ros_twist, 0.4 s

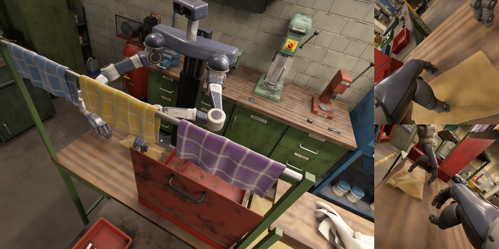R 585 -171 48, 9 37 -93, 22 90 38, 21, tips 15 29 125, 24 64 125, 6 64 125, -10 40 66, -21 39 60. L 547 22 17, 0 0 -100, -100 3 0, 89, tips 15 4 124, 24 -99 126, 7 -99 125, -10 -40 66, -22 -39 59. Base. Camera 1132 448 873, -71 -24 -66, -44 89 15

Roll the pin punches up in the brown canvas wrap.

right_twist: {linear: {x: 0.000, y: 0.000, z: 0.000}, angular: {x: 0.00, y: 0.00, z: 0.00}}
right_gripper: {position: 0.020}
right_thumb: {thumb_x: 0.000, thumb_y: 0.000, thumb_z: 0.000}
right_index: {index_x: 0.000, index_y: 0.000, index_z: 0.000}
right_middle: {middle_x: 0.000, middle_y: 0.000, middle_z: 0.000}
right_ring: {ring_x: 0.000, ring_y: 0.000, ring_z: 0.000}
right_little: {little_x: 0.000, little_y: 0.000, little_z: 0.000}
left_twist: {linear: {x: 0.013, y: 0.000, z: -0.001}, angular: {x: 0.00, y: 0.00, z: 0.00}}
left_gripper: {position: 0.074}
left_thumb: {thumb_x: 0.000, thumb_y: -0.010, thumb_z: 0.000}
left_index: {index_x: 0.000, index_y: 0.009, index_z: 0.000}
left_middle: {middle_x: 0.000, middle_y: 0.013, middle_z: 0.000}
left_ring: {ring_x: 0.000, ring_y: 0.000, ring_z: 0.001}
left_little: {little_x: 0.000, little_y: 0.000, little_z: 0.000}
cmd_vel: {linear: {x: 0.000, y: 0.000}, angular: {z: 0.000}}
